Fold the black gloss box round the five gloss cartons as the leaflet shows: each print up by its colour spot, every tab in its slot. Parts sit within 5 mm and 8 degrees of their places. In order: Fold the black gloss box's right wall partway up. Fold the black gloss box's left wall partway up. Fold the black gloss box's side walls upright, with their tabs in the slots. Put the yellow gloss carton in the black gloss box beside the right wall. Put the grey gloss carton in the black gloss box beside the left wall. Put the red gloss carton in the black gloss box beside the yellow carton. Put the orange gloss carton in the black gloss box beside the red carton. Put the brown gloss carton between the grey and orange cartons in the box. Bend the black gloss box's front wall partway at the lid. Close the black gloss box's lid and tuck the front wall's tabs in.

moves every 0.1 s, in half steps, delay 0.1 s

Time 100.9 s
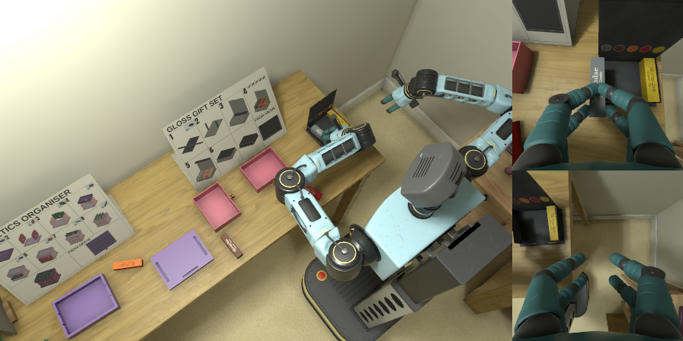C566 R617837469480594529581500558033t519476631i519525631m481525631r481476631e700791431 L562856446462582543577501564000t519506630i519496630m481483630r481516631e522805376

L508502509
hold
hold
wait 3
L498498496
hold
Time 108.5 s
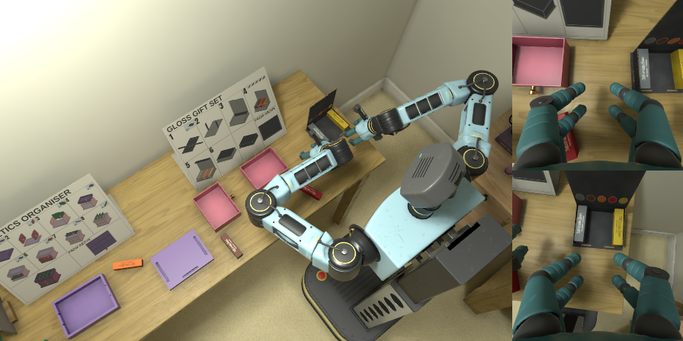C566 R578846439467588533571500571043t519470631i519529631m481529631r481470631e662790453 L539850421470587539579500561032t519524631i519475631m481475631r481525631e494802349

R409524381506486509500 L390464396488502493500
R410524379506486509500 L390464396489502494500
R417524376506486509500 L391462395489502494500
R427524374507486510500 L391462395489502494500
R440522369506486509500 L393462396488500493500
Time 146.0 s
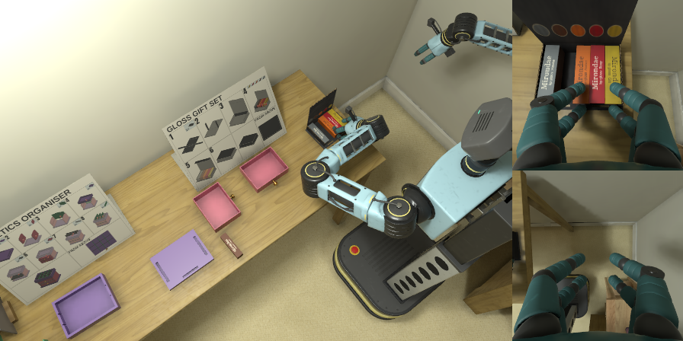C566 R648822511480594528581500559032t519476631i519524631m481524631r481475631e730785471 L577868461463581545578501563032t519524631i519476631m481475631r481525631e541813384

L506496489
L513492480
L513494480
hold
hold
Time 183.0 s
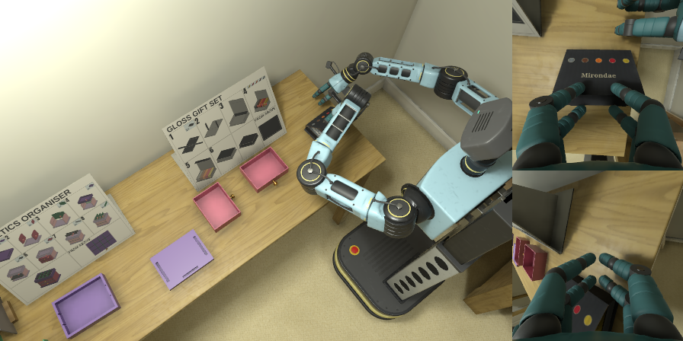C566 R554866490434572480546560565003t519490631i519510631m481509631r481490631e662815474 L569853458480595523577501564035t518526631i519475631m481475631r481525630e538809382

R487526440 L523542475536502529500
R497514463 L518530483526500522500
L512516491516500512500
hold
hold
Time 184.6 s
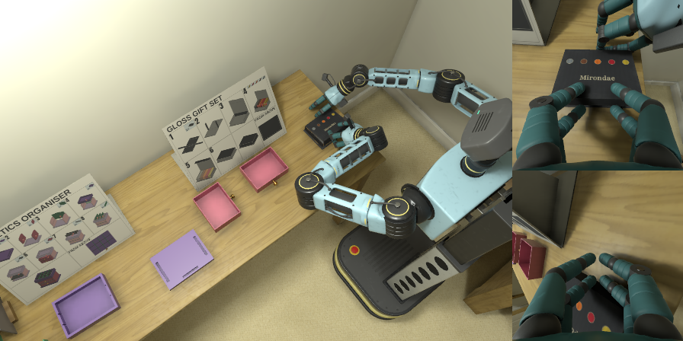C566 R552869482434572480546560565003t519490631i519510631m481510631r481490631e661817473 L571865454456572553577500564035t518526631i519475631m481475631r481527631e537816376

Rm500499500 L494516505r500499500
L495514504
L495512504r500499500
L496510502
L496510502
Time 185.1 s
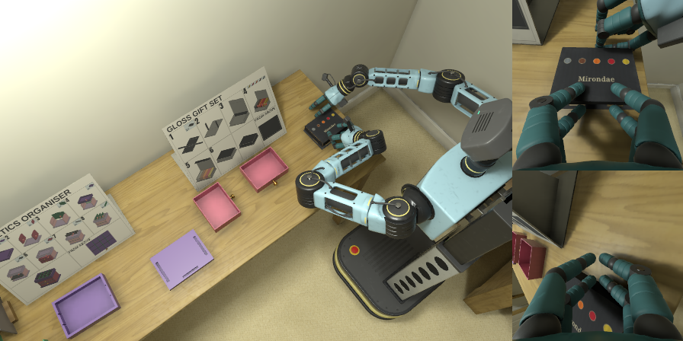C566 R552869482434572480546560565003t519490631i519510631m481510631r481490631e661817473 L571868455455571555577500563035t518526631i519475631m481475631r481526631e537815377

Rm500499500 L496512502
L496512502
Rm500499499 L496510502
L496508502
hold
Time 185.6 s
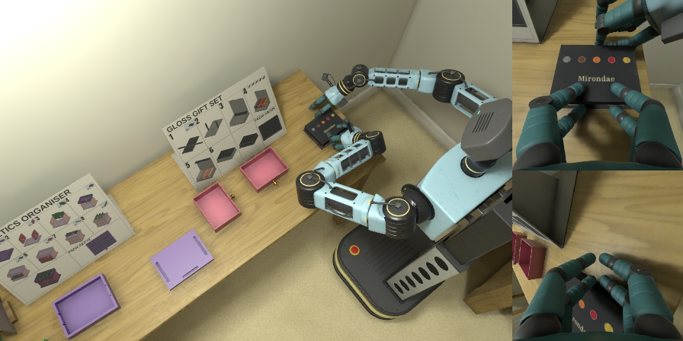C566 R552869482434572480545560566003t519490631i519510631m481509631r481490631e661817473 L571869455455570555578500563035t519526631i519475631m481475631r481526631e537816377

hold
Rr500502499 L498504499
R501500498 L501498496
R498496509 L503484492498498499500
R496490519500502500500m500500501 L507466490495498496500
R501474536 L507448490492500494500
R507462548r500499500 L508440493489500492500
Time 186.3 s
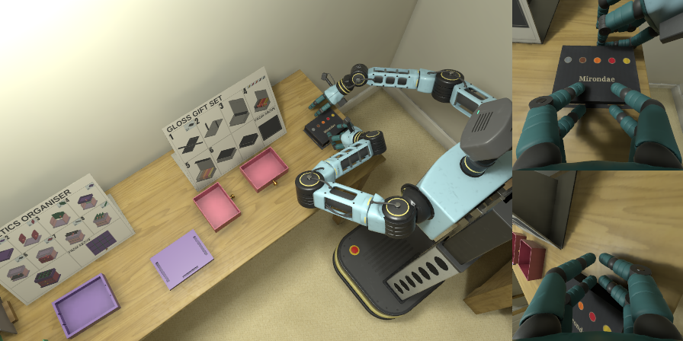C566 R552869484434572480546560565003t519490631i519510631m481509631r481492631e660816473 L571866454455572554577501564035t519526631i519475631m481475631r481525631e537814377

R514460548 L504454495
R516466539 L504472498
R511476523 Lr500501500
R506488512
hold
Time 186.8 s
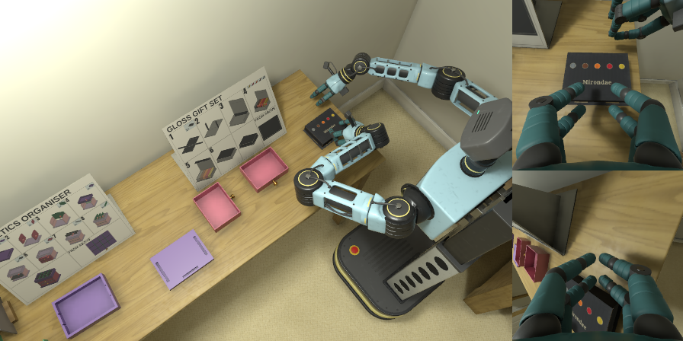C566 R554863492434572480546560565003t519490631i519510631m481509631r481491631e660813474 L572859454458575550577501564035t519526631i519475631m481475631r481525631e536811377

R503498500
hold
hold
R518478509t500495500i500506500m500506500r500494501 L501480498495500496500t500506500i500494500m500494500r500506500
R539456519t500483500i500518500m500518500r500482501 L501458498490500490500t500514500i500486500m500485500r500514500
R561432532t500480500i500520500m500521500r500479500 L500434500484500485500
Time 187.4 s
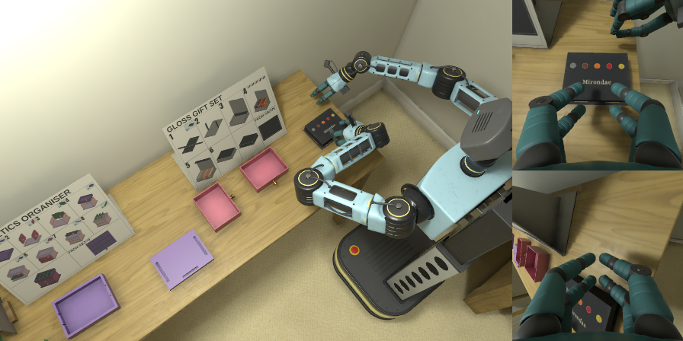C566 R555861493434572480546560565009t519487631i519513631m481512632r481488631e663812475 L572858453458576550577501564041t519529631i519472631m481472631r481528631e536810377

R573422539 L503420500479500482500m500491500
R568426536 L502426501479500485500
R554442528 L503442500484500488500i500498500
R534464515i500502500 L501466498490500493500
hold
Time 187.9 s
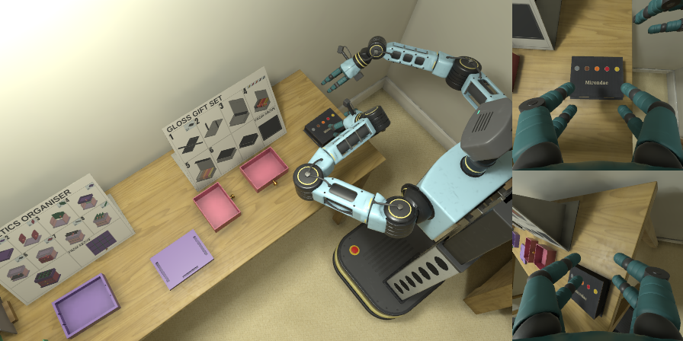C566 R567848500433572480546560565045t519469631i519531631m481531632r481469631e674808481 L572845454467586539577501563063t519539631i519461631m481461631r481539631e535804379

R507492500
hold
hold
hold
hold
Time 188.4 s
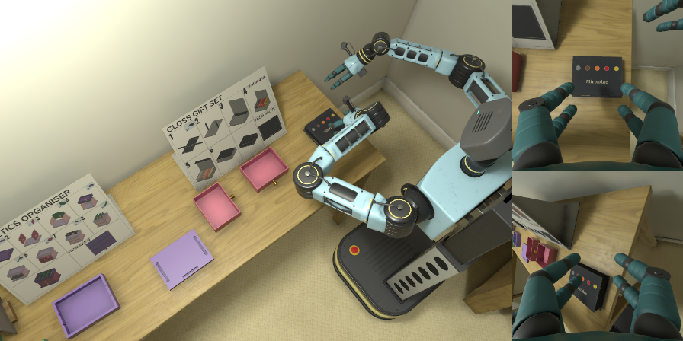C566 R568847500434572480546560565046t519469631i519531631m481531632r481469631e675807481 L572844453467586538577501563063t519539631i519461631m481461631r481539631e535804379

hold
hold
hold
hold
hold
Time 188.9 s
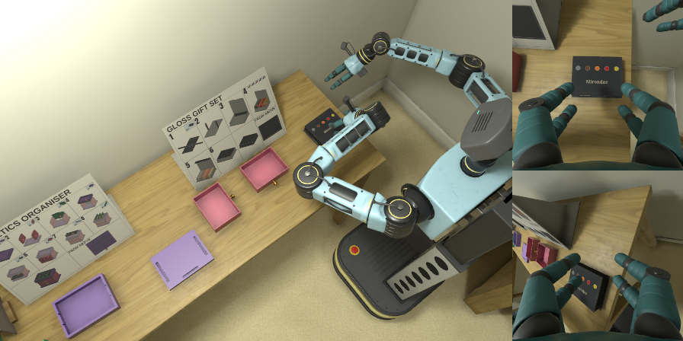C566 R568847500434572480546560565046t519469631i519531631m481531632r481469631e675807481 L572844453467586538577501563063t519539631i519461631m481461631r481539631e535804379

hold
hold
R501498498
done
